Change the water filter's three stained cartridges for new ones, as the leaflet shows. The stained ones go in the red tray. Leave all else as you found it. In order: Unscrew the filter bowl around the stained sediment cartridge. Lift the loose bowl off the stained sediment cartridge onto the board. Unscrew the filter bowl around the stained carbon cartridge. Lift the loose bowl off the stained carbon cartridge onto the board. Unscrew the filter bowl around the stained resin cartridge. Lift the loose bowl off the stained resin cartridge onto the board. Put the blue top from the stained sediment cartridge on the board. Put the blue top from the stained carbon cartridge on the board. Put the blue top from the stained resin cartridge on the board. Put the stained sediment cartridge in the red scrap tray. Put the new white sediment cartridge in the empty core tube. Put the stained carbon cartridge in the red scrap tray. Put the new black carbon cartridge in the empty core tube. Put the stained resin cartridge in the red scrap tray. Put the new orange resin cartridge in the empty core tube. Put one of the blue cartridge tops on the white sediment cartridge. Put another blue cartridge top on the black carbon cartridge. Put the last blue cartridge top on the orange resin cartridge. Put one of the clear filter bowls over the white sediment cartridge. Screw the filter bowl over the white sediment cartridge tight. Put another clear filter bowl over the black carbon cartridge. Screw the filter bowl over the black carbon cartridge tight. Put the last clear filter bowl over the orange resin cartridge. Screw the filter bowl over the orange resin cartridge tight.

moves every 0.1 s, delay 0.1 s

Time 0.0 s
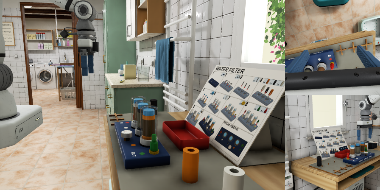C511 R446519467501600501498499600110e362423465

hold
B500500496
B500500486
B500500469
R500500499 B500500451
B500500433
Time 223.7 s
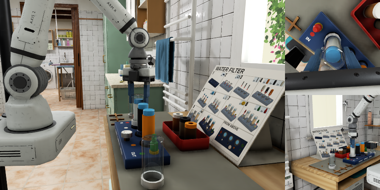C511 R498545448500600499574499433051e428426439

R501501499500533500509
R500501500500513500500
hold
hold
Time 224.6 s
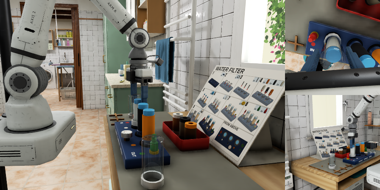C511 R498545448499600499554499416060e428426439

R500500500500444500500
R500500500500444500500
R500500500500444500500
R500500499500443500500
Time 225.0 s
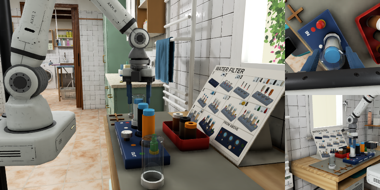C511 R498545449501600499598499482060e428426439

R499500499500443500500
R499499500500444500500
R499499500500444500500
R499500500500444500500
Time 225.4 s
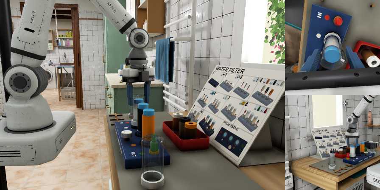C511 R497545449502600500573499569060e428426439

R500501499500443500500
R500500499500443500500
R500500500500444500500
R500499500500444500500
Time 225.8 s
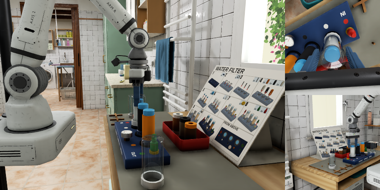C511 R496545449501600501498499600060e428426439

R500499500500444500500
R501500500500444500500
R500500500500443500500
R500500500500443500500
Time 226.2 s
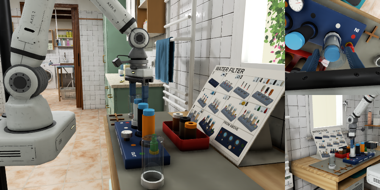C511 R496545448500600502432499573060e428426439

R500500499500444500500
R500500499500444500500
R500500500500443500500
R500500500500443499500
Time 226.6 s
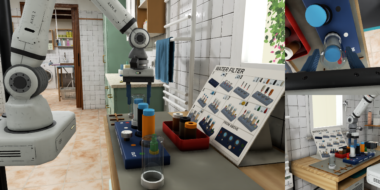C511 R496545447499600501400499499060e429426439

R500500500500444499500
R499500500500444500500
R500500501500444500500
R500500501500447500500
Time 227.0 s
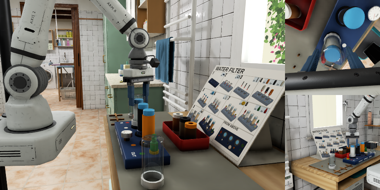C511 R497545447498600500434499425060e428426439

R500499500500467500500
R500499500500488500500
hold
R500500500500500500482
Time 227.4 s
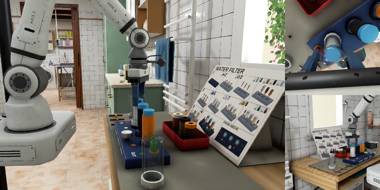C511 R498545447498600500469499405060e428426439

hold
hold
hold
hold
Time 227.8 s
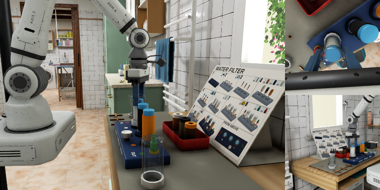C511 R498545447498600500469499405052e428426439

hold
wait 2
R500500500500523500500
R500500500500546500500
R500501500500556500500
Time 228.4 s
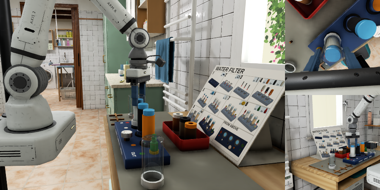C511 R497545447498600500448499415051e428426439

R500501501500557500500
R500501501500557500500
R500501501500556500500
R500500501500556500500
